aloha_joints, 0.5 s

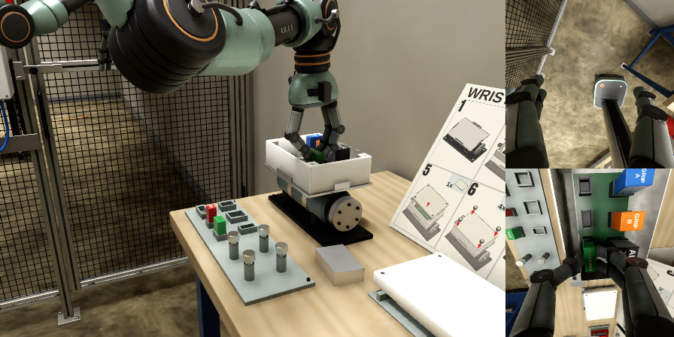R joints 1 32 99 30 -94 33, 438 -406 146, 7 -3 -100, 87 -48 8, 10, tips 0 -14 144, 12 13 146, -12 13 146. L joints 28 9 87 9 -115 89, 547 297 242, 0 0 -100, 0 -100 0, 126, tips 0 75 145, 12 -74 147, -12 -74 147. Torso joints 932. Base. Camera -212 -764 384, 74 57 -34, 61 -80 -1
[0.493, 0.164, 1.522, 0.161, -2.012, 1.562, 1.00, 0.000, 0.075, 0.145, 0.012, -0.074, 0.147, -0.012, -0.074, 0.147, 0.009, 0.561, 1.723, 0.528, -1.639, 0.583, 0.08, 0.000, -0.014, 0.144, 0.012, 0.013, 0.146, -0.012, 0.013, 0.146, 0.932, 0.000, 0.000, 0.000]

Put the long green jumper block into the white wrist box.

[0.493, 0.164, 1.521, 0.161, -2.012, 1.562, 1.00, 0.000, 0.075, 0.145, 0.012, -0.074, 0.147, -0.012, -0.074, 0.147, 0.008, 0.549, 1.707, 0.516, -1.624, 0.575, 0.00, 0.000, 0.011, 0.131, 0.012, -0.006, 0.137, -0.012, -0.006, 0.137, 0.932, 0.000, 0.000, 0.000]
